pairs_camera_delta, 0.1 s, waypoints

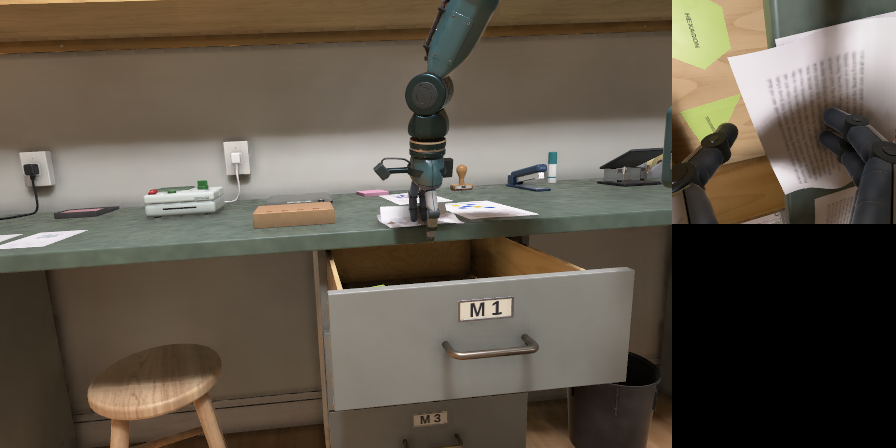R 159 -2 757, 5 91 41, -8 -41 91, 62, tips 0 -42 122, 10 35 123, -10 34 123. Camera 336, -5 -98 -18

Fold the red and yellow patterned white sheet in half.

position x=+1 y=+7 z=-2 rotation rx=+6.6 ry=-0.6 rz=-1.2 grip=-3 thumb thumb_x=+0 thumb_y=+0 thumb_z=-1 index index_x=+0 index_y=-1 index_z=+0 middle middle_x=+0 middle_y=-3 middle_z=+0
